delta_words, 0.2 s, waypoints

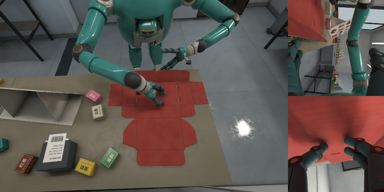R 74 668 390, 59 80 11, 1 -14 99, 30, tips 0 -24 146, 12 23 146, -12 23 147. L 88 581 571, -91 7 -40, -6 -100 -3, 126, tips 0 75 146, 12 -74 147, -12 -74 147. Base. Camera 1491, -3 86 51, 100 4 0

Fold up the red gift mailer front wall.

R down 8 away 1 tipaway 0 open 1t500500500i500500500m500500500 L left 3 up 5 near 4t500500500i500500500m500500500 B500500500
